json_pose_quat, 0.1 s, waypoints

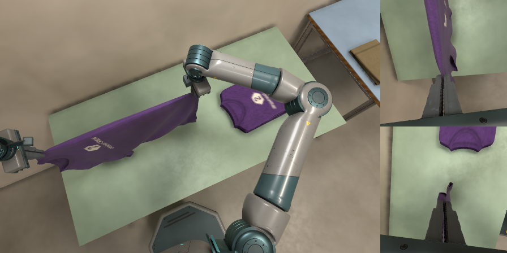R 614 -329 423, 16 0 -99, -99 0 -16, 4. L 617 295 425, 16 0 -99, -99 0 -16, 4. Base. Camera 214 -159 1234, 31 -11 -94, -41 -91 -3
{"right": {"position": [0.614, -0.329, 0.423], "rotation": [0.054, -0.704, 0.706, -0.057], "gripper": 0.004}, "left": {"position": [0.617, 0.295, 0.425], "rotation": [0.057, -0.705, 0.705, -0.053], "gripper": 0.004}, "base": [0.000, 0.000, 0.000]}

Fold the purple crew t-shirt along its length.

{"right": {"position": [0.549, -0.329, 0.366], "rotation": [0.048, -0.704, 0.707, -0.050], "gripper": 0.000}, "left": {"position": [0.551, 0.296, 0.368], "rotation": [0.050, -0.705, 0.706, -0.046], "gripper": 0.000}}
